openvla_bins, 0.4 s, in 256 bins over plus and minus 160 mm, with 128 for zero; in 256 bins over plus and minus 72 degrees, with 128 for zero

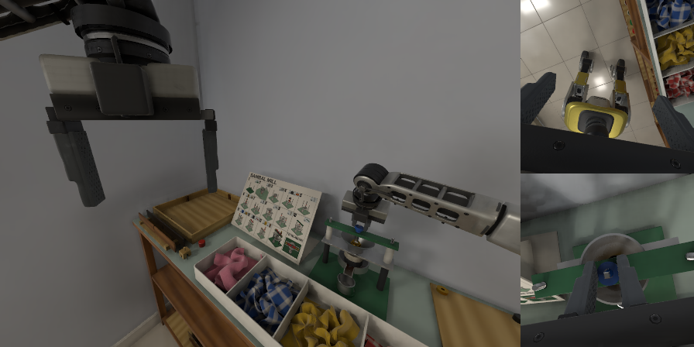R 326 166 565, 24 73 63, 78 24 -58, 23. L -118 15 199, 0 95 30, 96 -9 28, 110. Base. Camera 1389, 0 -95 -30

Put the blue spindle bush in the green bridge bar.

129 129 128 129 129 124 0 128 128 128 128 128 128 255 128 128 128
